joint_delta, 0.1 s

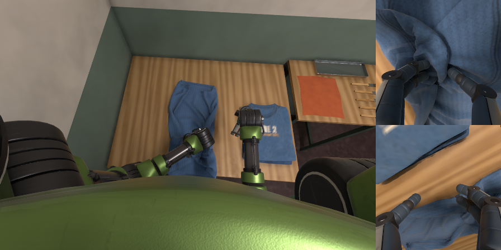R joints -2 -18 116 -14 -64 -155, 402 -228 153, -5 4 -100, -94 35 6, 62, tips 0 -40 146, 12 39 147, -12 39 147. L joints -52 -4 85 -25 -100 -51, 306 -17 42, -1 -15 -99, 23 96 -15, 32, tips 0 25 146, 12 -23 147, -12 -24 147. Torso joints 798. Base. Camera 86 3 976, 35 3 -94, 7 -100 0

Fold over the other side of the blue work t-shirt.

R500500500500500500501t500500500i500501500m500500500 L497504496501500503491t500494500i500505500m500504500 B500500500
